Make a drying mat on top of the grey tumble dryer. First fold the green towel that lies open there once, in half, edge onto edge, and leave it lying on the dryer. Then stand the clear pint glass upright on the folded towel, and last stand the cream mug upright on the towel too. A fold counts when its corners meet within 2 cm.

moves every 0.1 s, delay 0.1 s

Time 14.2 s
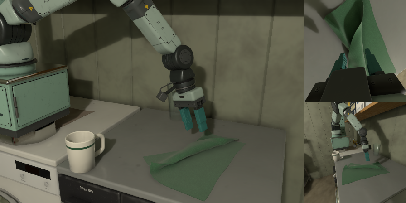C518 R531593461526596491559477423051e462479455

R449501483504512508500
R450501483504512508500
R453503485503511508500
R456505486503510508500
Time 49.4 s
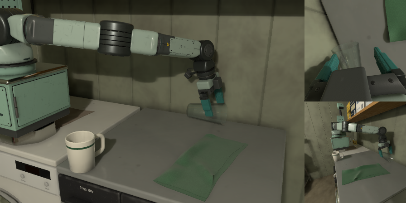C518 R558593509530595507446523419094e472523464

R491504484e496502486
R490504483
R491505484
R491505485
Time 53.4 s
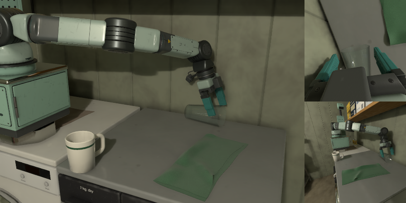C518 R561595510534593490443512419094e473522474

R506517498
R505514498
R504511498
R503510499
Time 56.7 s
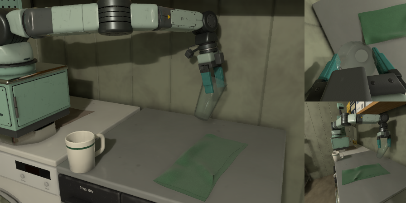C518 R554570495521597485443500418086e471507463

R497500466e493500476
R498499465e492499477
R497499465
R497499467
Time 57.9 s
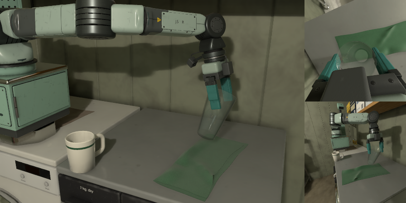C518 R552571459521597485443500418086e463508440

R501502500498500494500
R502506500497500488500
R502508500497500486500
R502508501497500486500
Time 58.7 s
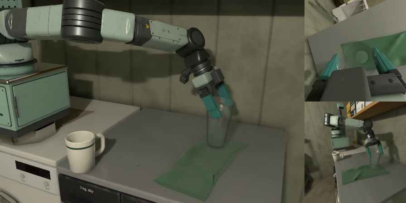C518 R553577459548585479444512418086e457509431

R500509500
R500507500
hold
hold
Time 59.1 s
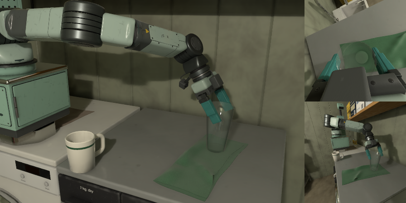C518 R553580459549585479444512418086e457511431

R500502500500500500510
hold
hold
hold
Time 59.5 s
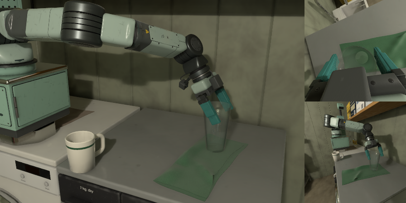C518 R553581459549585479444512418094e457511431

R499499500
R494491502
R489481505
R484471508e492482492
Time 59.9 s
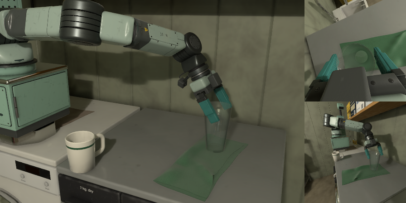C518 R552578460549585479444512418094e456510430

R480466508e489479490
R475467505500499501500e486477488
R470474502500498502500
R461487496501494505500
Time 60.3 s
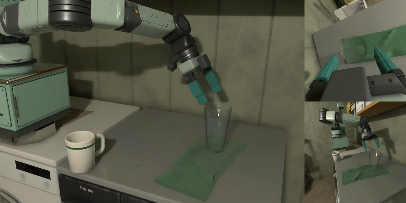C518 R542565462549585480445512417094e452501426

R453498489501490509500e470489473
R449504484500489510500e465493471
R449506485500489510500e465494474
R446506484501489510500e462494475
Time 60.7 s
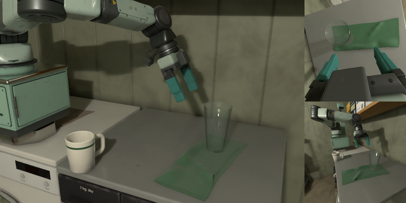C518 R522564458541590486456506410094e440495415

R448506484501489510500e462494478
R448506484501489510500e462495480
R446506484501489510500e460495481
R447505484501489509500e459496484
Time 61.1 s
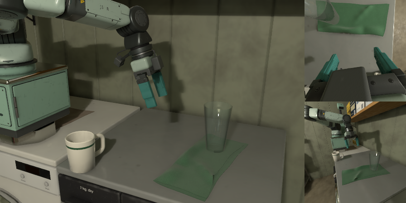C518 R500566451530595493471502404094e423492405

R447506483500488510500e459496486
R450506484500488510500e462497489
R450506485501488511500e463498491
R452508485501489510500e465499493
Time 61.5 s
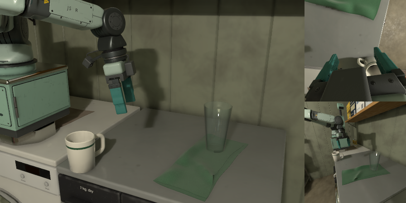C518 R478568444518598497487499401094e406491398

R451511484500490509500e463501494
R453514485500491508500e465503495
R456515486501492508500e467504497
R466513489501493506500
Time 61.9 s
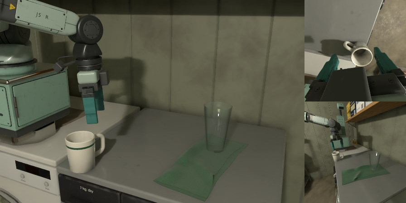C518 R457573437506600499502499400094e390491396

R476510493500495504500
R489505497
R496502499500499501500
hold
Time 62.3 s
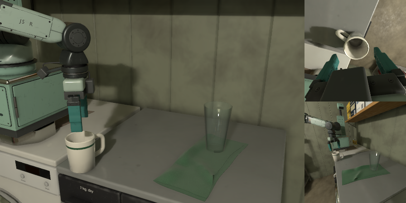C518 R449577434501600500508500400094e382492395

hold
R499507499
R498516498
R499523499e503517496
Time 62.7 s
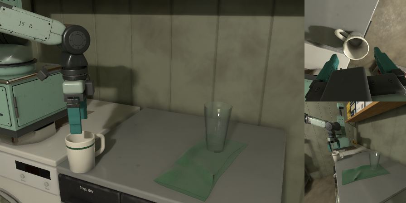C518 R448579434500600500509500400094e382493395

R500526500e505520496
R500528500e506520496
R500527500e506520497
R500523500e505517498
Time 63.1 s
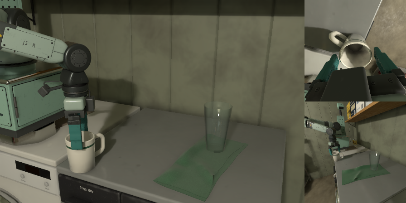C518 R448591434500600500509500400094e384500393

R500519500e504513498
R500515500e503511499
R500512500e502509499
R500507500e501506500
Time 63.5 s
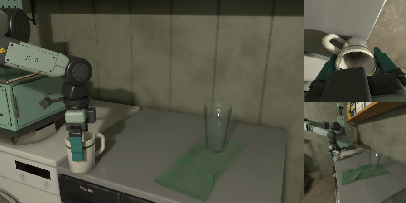C518 R448598434500600500509500400094e385507392

hold
hold
R500500500500500500460
R500500500500500500460
R500500500500500500460
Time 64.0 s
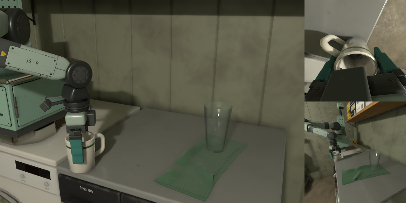C518 R448600434500600500509500400094e385508392

hold
R500500500500500500460
R500500500500500500490
R500500500500500500490
R500500500500500500490
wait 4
R500490500
R502479499
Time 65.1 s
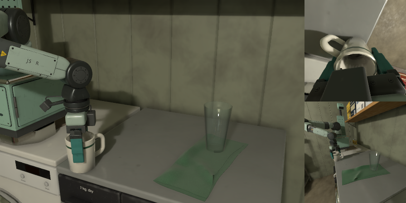C518 R448599434500600500509500400082e385508392

R512472497e505482502
R523472496e514486502
R536482493e526494503
R545493491e535502503
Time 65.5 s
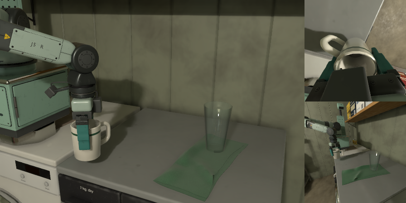C518 R455588432500600500509500400082e388502393

R549499491e539507504
R551500490e540508506
R550500490e539508508
R549499490e538508510
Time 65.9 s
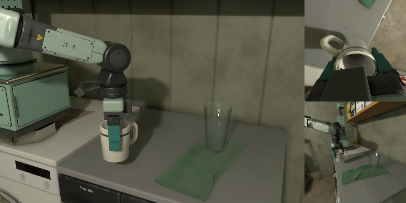C518 R476588428500600500509500400082e404504395

R550500490e539509512
R551500490e539510514
R550500490e539510517
R549500490e539510519
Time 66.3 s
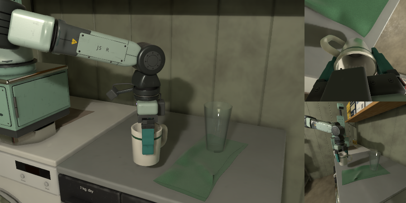C518 R498589424500600501509501400082e420508401

R546500491e537510521
R544501491e536511523
R534508493e529513520
R525514495
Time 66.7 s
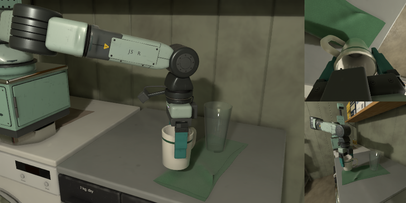C518 R517589421500600501509501400082e436513410

R513518496
R506518498
R501514499
R500509500
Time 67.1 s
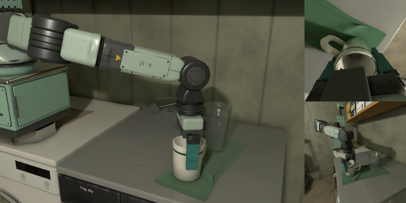C518 R522597420500600500509500400082e443518415

hold
R500501500
hold
hold
hold
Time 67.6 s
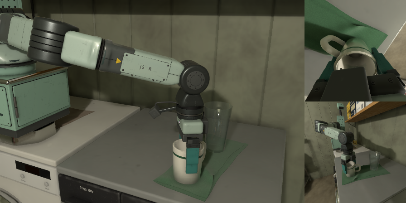C518 R522599420501600500509500400082e443519415

R500501500500500501512
hold
hold
hold
R500498500
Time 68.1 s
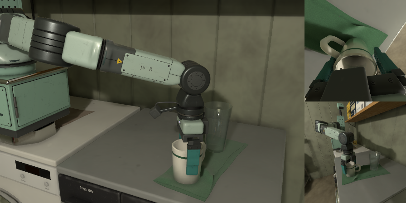C518 R522599420500600500509500400094e444520416

R500491500
R500481500
R500471500e496486496
R500464500e496483496
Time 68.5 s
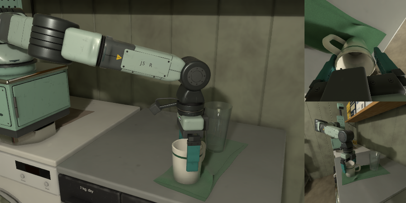C518 R522595420500600500509500400094e443517415

R500461500e496479497
R499462500e496478498
R495462502e493478496
R491466504e490479495
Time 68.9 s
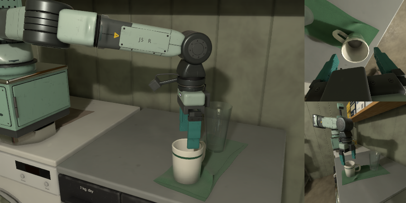C518 R522579420500600500509500400094e441509414

R490473506e490483495
R491483504
R495491502
hold
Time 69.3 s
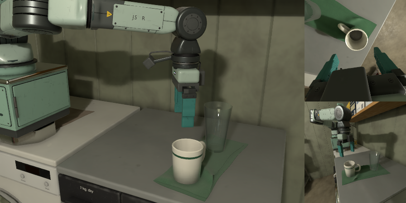C518 R518567422500600500509500400094e437501412

hold
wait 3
R500501500
hold
hold
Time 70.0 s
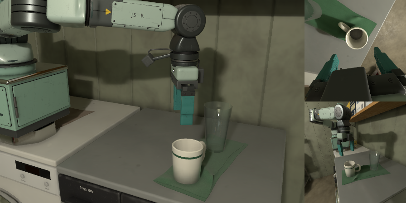C518 R518567422500600500509500400094e437501412

hold
hold
hold
hold
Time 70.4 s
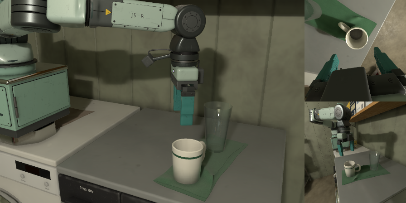C518 R518567422500600500509500400094e437501412

hold
hold
hold
hold
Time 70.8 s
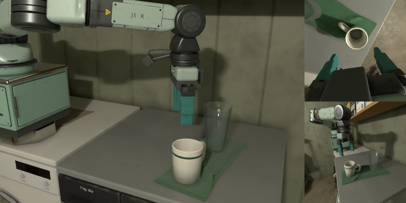C518 R518567422500600500509500400094e437501412

done
